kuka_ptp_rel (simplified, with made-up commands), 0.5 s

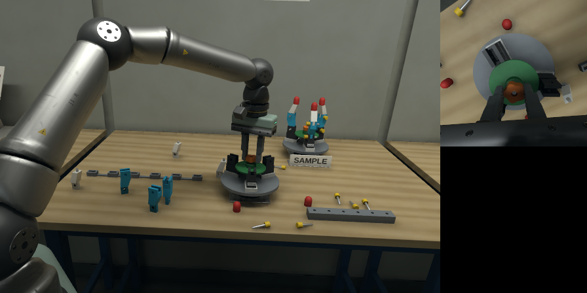R joints -35 46 -53 78 37 74 138, 635 43 115, 0 0 -100, -38 93 0, 29. Torso joints 461. Base. Camera 19 -498 465, 63 68 -37, 74 -67 3

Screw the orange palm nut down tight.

PTP_REL {A1 -0.02, A2 -0.02, A3 -0.01, A4 0.04, A5 0.00, A6 -0.03, A7 0.09}
GRIP(39.7)
